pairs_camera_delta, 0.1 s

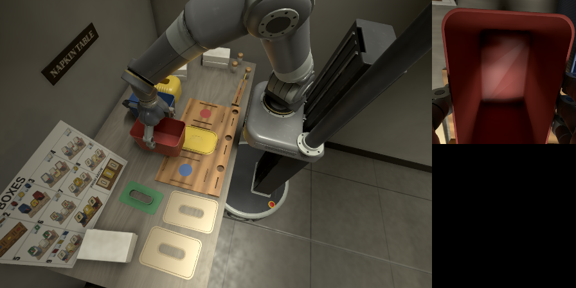R -233 -55 789, -8 48 87, 24 -84 49, 118, tips 0 -72 176, 30 70 178, 0 69 178, -30 69 178. Base. Camera 836, 7 -48 -88

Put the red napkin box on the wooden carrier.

position x=+43 y=+10 z=-3 rotation rx=+0.0 ry=+0.6 rz=-0.1 grip=-15 thumb thumb_x=+0 thumb_y=+15 thumb_z=+2 index index_x=+0 index_y=-9 index_z=+1 middle middle_x=+0 middle_y=-11 middle_z=+1 ring ring_x=+0 ring_y=-11 ring_z=+1 | base forward=+0 left=+0 turn_left=+0.0
